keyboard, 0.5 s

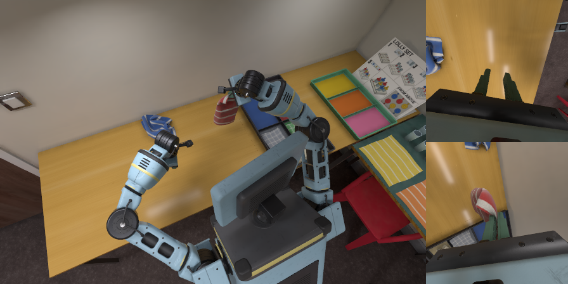R 109 735 616, -21 85 48, -35 -53 77, 5. L -142 942 382, 0 100 0, 17 0 -99, 30. Base. Camera 1943, 4 89 46, 100 -4 0

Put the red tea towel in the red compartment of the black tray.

R> x3 B 23 -87 0.0
